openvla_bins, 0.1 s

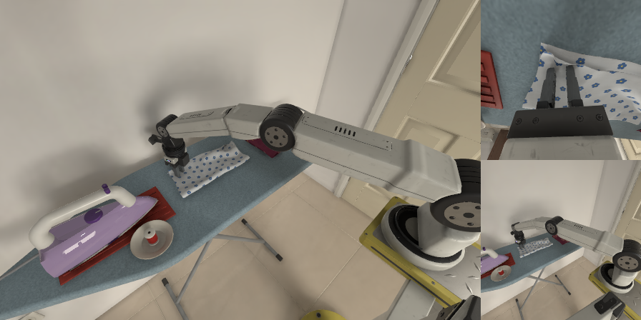R -211 39 773, -4 71 70, 42 -63 66, 14. Camera 1452, 0 -73 -68

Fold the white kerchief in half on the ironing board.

126 129 128 129 126 130 54
